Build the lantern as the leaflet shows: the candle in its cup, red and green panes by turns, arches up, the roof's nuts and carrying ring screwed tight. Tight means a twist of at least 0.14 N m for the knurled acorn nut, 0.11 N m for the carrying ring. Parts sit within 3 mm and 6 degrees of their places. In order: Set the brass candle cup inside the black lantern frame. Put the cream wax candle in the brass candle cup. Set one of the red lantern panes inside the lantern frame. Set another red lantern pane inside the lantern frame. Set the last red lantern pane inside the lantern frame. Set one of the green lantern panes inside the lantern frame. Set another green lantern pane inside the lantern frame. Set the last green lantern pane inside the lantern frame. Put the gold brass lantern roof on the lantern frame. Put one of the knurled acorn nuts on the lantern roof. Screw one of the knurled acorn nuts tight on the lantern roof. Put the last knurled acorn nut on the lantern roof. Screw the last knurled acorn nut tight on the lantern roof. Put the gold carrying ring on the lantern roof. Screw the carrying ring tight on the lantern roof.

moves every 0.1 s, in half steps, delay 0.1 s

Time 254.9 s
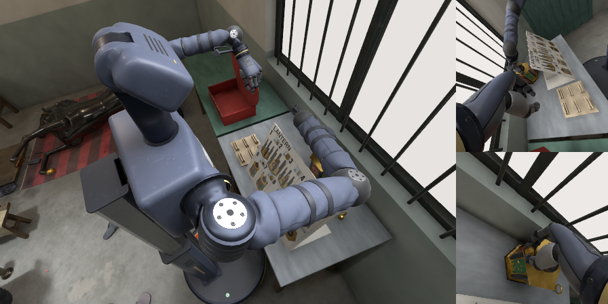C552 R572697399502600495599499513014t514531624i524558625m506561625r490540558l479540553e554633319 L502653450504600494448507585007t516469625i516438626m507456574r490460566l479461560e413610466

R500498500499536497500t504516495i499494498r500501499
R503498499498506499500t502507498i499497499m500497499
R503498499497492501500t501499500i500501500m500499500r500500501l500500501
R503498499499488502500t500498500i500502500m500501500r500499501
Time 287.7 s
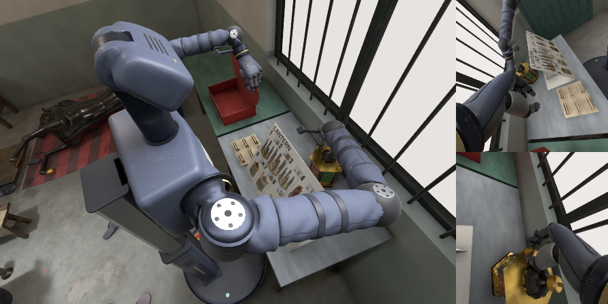C552 R571697399502600494534505594014t515532624i524560625m506563625r490540561l479540556e562625301 L502654450504600494448507585007t516469625i516438626m507456574r490460566l479461560e413610466

R502498501502596492500t502513496i499494498m500493497l500501498
R502498501502606492500t502514496r500501497l500501498e476526564
R502498501502612492500m499493497l500501498
R503498499502614492500l500501498
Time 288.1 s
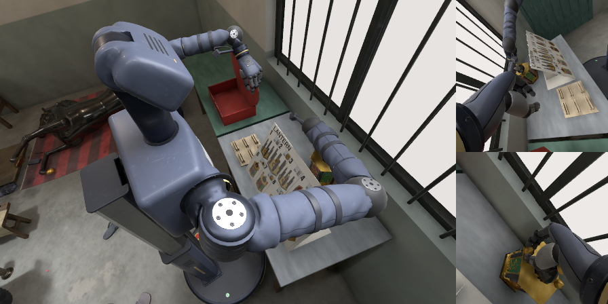C552 R571697399502600494585501552014t515532624i524560625m507562625r490541558l478541553e559629310 L502654450504600494448507585007t516469625i516438626m507456574r490460566l479461560e413610466

R503498499502612492500r500501499e449522593
R501498498501580494500
R502498496499536497500
R502498496t503510497i499496499m500495498r499501499
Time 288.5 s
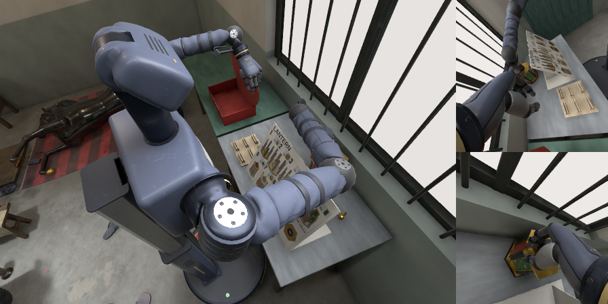C552 R572697399503600495598497481013t514533624i524560625m506562625r490542556l478542551e550634326 L502654451504600494448507585007t516469625i516438626m507456574r490460566l479461560e413610466

Rt503509497i499497499
Rt503511497i499496499
Rt502513496i499494498m500494497r500501500
hold
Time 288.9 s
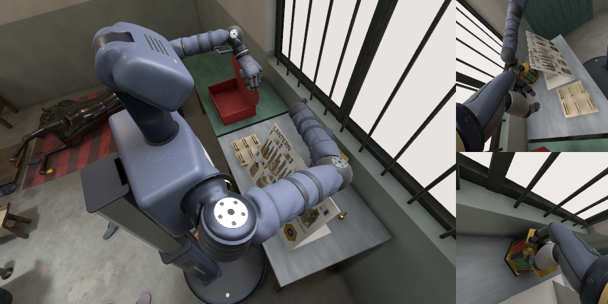C552 R572697399502600495597497478014t515532624i524560625m506562625r490542556l478542551e549634327 L502654450504600494448507585007t516469625i516438626m507456574r490460566l479461560e413610466

R503498499498496499500t501505498i500498499m500497499
R503498499500492500500t500499500i500501500m500501500r500499500
R503498499500490500500t500498500i500502500m500502500
R503500499500488500500t500498500i500504500m500504500
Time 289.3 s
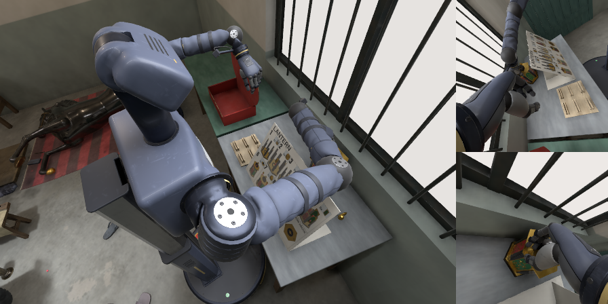C552 R572697399502600494598496480015t515531624i524560625m506562625r490543556l478542551e549634327 L502654451504600494448507585007t516469625i516438626m507456574r490460566l479461559e413610466

R501500498499460502500t500498500i500504500m500504500
R500500500497422505500t500498500e539480436
R498500499497400507500i500502500
R497500496498394508500t499500500i500499500m500499500r500499504l501498504
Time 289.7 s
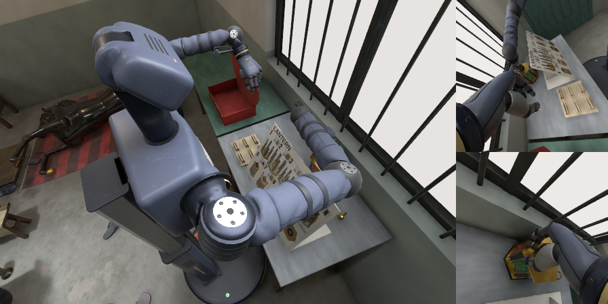C552 R572697399503600494599498511023t516528624i524565625m506566625r490542556l478542551e554632320 L502654451504600494449507585007t516469625i516438626m507456574r490460566l479461560e413610466

R497500496498392508500i500496500m500496500r500498510l501497509e532472422
R496498498498392508500
R497498501499404506500i500496500m500496500e519460460
R497500501499420506500i500501500m500496500
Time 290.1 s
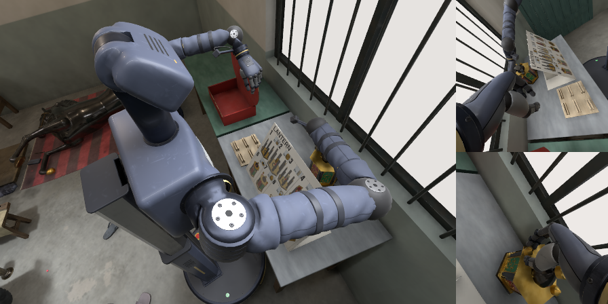C552 R572697398503600493563504578021t515527624i524563625m506563625r490540565l479539559e561627305 L502654450504600494448507585007t516469625i516438626m507456574r490460566l479461560e413610466

R500498500500430504500m500499500
R498498499502448505500t501505499i499498499l500500499
Rt501511498i499494499m500497499r500500497l500500498
R498500499500510500500t502516496i499492498m500494497l501500497
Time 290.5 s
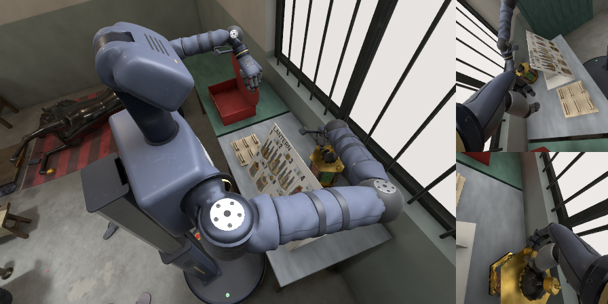C552 R572697399503600494517506598019t515528624i524562625m506562625r490540566l479539560e562622302 L502654450504600494448507585007t516469625i516438626m507456574r490460566l479461560e413610466

R500502500501542498500t501512496r500500497e494530493
R499502502502562496500t501513496i499492498m500493497r500500497l501501497e490546498
R502500501503578495500t502514496m500492497r500500497
R502500501502592492500t503515496m500491497r500500497l500500498
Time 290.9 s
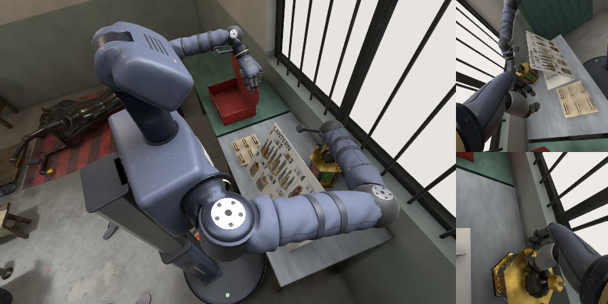C552 R571697399502600494539505592014t514531623i524560625m506562625r490540562l479539556e561627301 L502654450504600494448507585007t516469625i516438626m507456574r490460566l479461560e413610466

R504500502502602492500t504515496r500501497l500500498
R504500502503606493500l500500498e471526570
R504500502503608493500r500501497l500501498
R504498502502610492500t506516496i498494498l500501498
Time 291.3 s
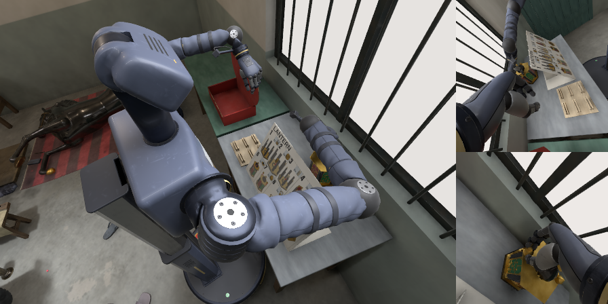C552 R572697399502600495590501544013t512531624i524558625m507561625r490541559l479540553e557634311 L502654450504600494448507585007t516469625i516438626m507456574r490460566l479461560e413610466

R503498499501590494500
R501500498499548497500t505517495i498494498m499492497r499501499l500501499e477502544 Lm499500500
Rt504515495r499502499l500501499
R501500498498502499500m499491496
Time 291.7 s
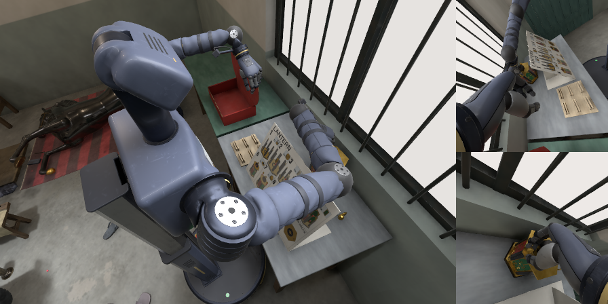C552 R572697399502600495599497485011t511533624i523556624m507561625r490541557l478541552e549637325 L502654451504600494448507585007t516469625i516438626m506456575r490460566l478461560e413610466

Rt507515495m500490496
hold
hold
Rt504509498i499496499m499494498
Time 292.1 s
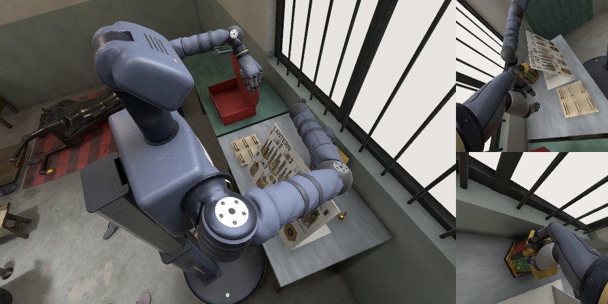C552 R572697399502600494599497485012t510532624i523557625m506561625r490543556l478542551e549637326 L502654450504600494448507585007t516469625i516438626m506456575r490460566l479461560e413610466

Rt500501500i500499500m500499500
Rt500499500i500501500m500501500
Rt500498500i500502500m500502500
Rt501497500i500504500m500504500
Rt502496500i500507500m500505500r500499502l500499501
